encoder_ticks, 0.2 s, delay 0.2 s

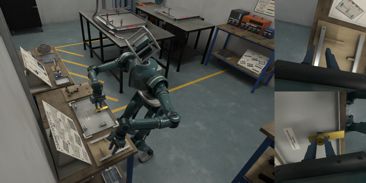R joints 81 14 -77 93 -99 101 166, 438 -4 56, 0 0 -100, -100 -1 0, 22. L joints 84 71 -81 96 -101 70 25, 534 408 67, 41 -1 -91, -2 -100 0, 31. Torso joints 338. Base. Camera 813 1014 1055, -46 -64 -62, -83 55 5
2967,2212,1173,3108,926,3199,3937,22,3000,2861,1121,3141,893,2849,2330,31,338,0,0,2048

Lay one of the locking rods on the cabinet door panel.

2970,2209,1174,3104,925,3204,3951,32,3000,2861,1121,3141,893,2848,2330,31,338,0,0,2048
